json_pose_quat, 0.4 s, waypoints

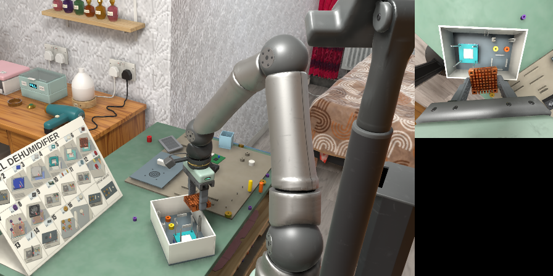R 386 -225 129, 0 0 -100, 82 -57 0, 60. Base. Camera -114 744 921, 39 -79 -47, -88 -46 5
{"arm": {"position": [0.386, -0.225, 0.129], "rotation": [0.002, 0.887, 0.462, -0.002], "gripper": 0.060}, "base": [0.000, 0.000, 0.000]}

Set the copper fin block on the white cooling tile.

{"arm": {"position": [0.378, -0.157, 0.123], "rotation": [0.000, 0.912, 0.409, -0.003], "gripper": 0.050}}
